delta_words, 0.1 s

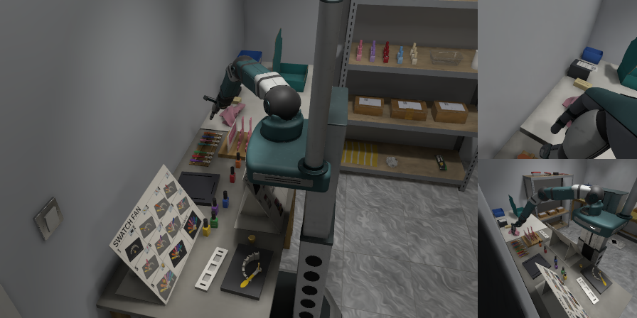R -167 1065 1802, -44 89 8, 19 1 98, 10, tips 15 29 125, 16 65 126, 7 43 74. Base. Camera 1193, -2 60 80, 100 3 0

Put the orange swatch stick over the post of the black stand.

R down 19 open 1t500500500i500500500m500500499 B500500500
